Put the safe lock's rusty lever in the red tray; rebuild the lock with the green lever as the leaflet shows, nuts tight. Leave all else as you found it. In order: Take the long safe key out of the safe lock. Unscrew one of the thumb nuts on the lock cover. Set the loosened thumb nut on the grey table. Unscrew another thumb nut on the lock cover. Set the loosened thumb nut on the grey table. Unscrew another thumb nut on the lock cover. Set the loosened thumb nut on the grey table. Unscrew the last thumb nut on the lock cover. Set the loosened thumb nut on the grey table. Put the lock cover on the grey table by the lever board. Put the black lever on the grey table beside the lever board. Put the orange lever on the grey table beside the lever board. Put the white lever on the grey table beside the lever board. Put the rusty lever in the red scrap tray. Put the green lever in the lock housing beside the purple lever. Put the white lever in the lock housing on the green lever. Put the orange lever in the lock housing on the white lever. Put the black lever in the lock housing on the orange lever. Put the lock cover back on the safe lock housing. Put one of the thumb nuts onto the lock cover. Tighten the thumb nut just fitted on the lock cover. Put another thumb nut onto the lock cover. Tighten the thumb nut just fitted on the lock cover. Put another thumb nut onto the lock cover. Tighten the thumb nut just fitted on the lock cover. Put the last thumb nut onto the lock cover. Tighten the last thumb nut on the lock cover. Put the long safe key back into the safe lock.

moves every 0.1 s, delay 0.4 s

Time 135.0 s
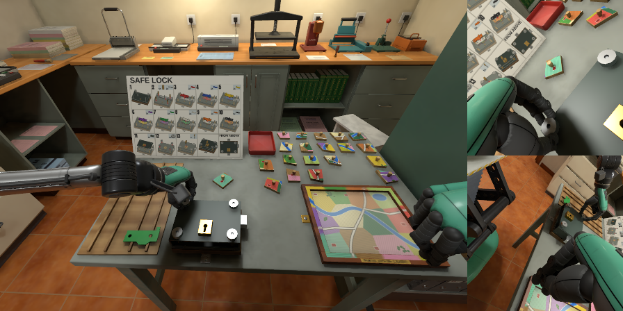C541 R573576281500600500400500508000t515554621i523547624m505540620r490541562l478540556e622567214 L466606328501600499476499403017t515470624i524438625m506439626r490458556l478458551e385537272 E506534

L501500500499464502500e530500528
L501498500499472502500e525497522
L501497500500481502500e517498514
L501499500500490501500
hold
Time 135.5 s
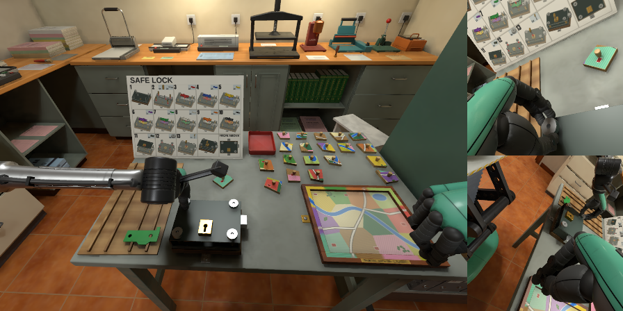C541 R573576281500600500400500508000t515554621i523546624m505540620r490541563l478540557e622567214 L467607327502600500544499410017t515470624i524438625m506439626r490458556l478458551e397539286 E506534

hold
hold
L501499500
hold
hold
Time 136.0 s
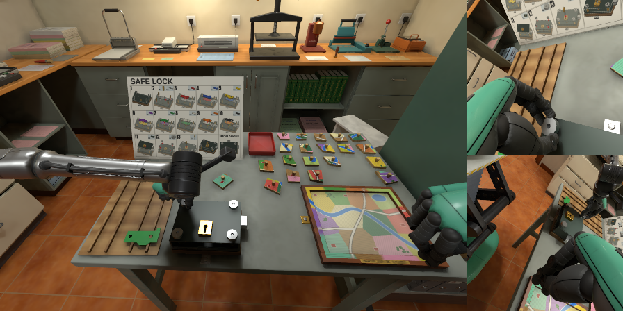C541 R573577281500600500400500508000t514553621i523546624m505540620r490541563l478540557e622567214 L467607327501600500564499423017t515470624i524438625m506439626r490458556l478458551e402539290 E506534

hold
hold
hold
hold
hold
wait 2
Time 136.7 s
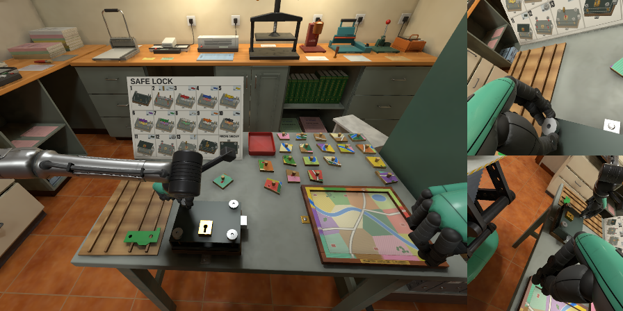C541 R573577281500600500400500508000t514553621i523546624m505540620r490541563l478540557e622567214 L467607327501600500564500423017t515470624i524438625m506439626r490458556l478458551e402539290 E506534

L500497500t502491498i499505499m500505498
L500495500t501496499i500502499m500502499
L500494500t500501500i500499500m500499500
L500494500
L499494499500501500500t499502500i500498500m500498500
L499494499500503500500t500502500i500498500m500498500
L500493500500505500500t500505500i500495500m500494500r500500501l500500501
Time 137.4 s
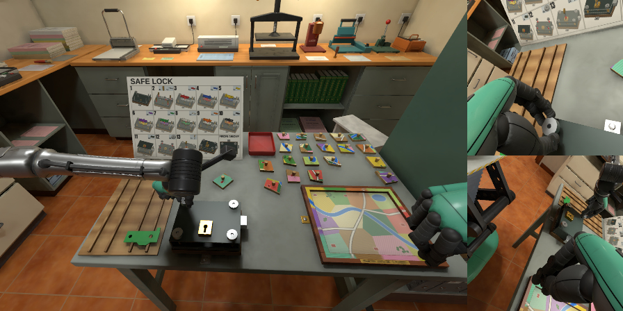C541 R573577281500600500400500508000t514553621i523546624m505540620r490541563l478540557e622567214 L467605327500600500564500423019t516471624i524437625m506439626r490458556l478458551e402539290 E506534

L500493501500507500500t500507500i500493500m500490500r500501502
L500495502500509500500t500504500i500494500r500502506l501502505
L499497504500510500500t500502500m500496499r500501504l500501504
L499499506500513500500l500501502
L499500508500516500500r500500502l500500502
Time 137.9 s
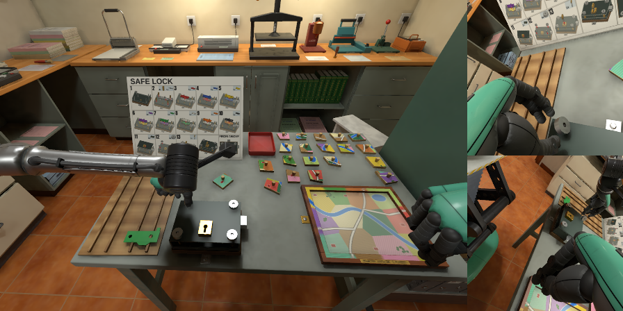C541 R573577281500600500400500508000t514553621i523546624m505540620r490541563l478540557e622567214 L467602328500600500558500419030t515477624i524431625m506432626r490458557l478458552e400538289 E506534

L500500509500518500500
L500500509500518500500r500500502
L500500509500518500500r500500502l500500502e489496489
L499501509500518500500r500500502e489496489
L499500509501518499500r500500502e489498488
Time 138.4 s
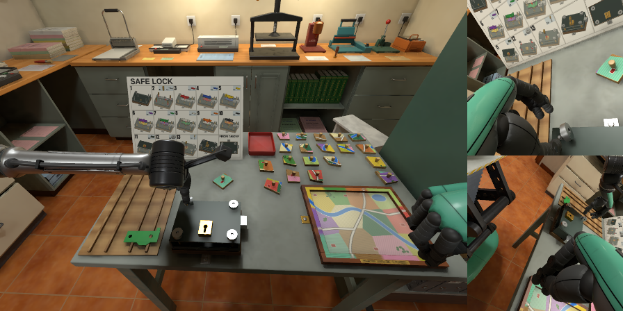C541 R573577281500600500400500508000t514553621i523546624m505540620r490541563l478540557e622567214 L466601331500600499536499407036t515479624i524428625m506428625r490459563l478460557e395537284 E506534

L499501509500518499500l501501501
L500500510500518499500
L500501510500518500500
L499501509501519500500
L499500508500519499500
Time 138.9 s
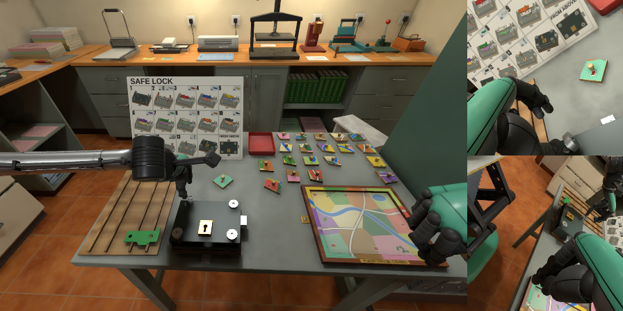C541 R573577281500600500400500508000t514553621i523546624m505540620r490541563l478540557e622567214 L466602336500600499503499400036t515479624i524428625m506428625r490459566l479460559e389536279 E506534

L500500508500518499500
L500500509500518500500
L500501509500518500500
L499501509500518500500e500496500
L499501508501517499500
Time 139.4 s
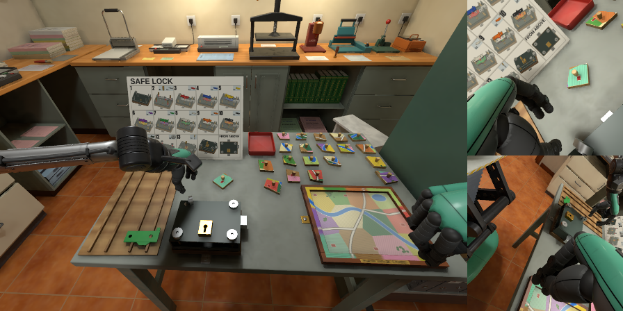C541 R573577281500600500400500508000t514553621i523546624m505540620r490541563l478540557e622567214 L466602341500600499469499405036t515479624i524428625m506428625r490459566l479461560e387536275 E506534

L500502506501515499500
L499505503500513500500
L499506501500512500500
L500507500500512500500
L500508500500512500500
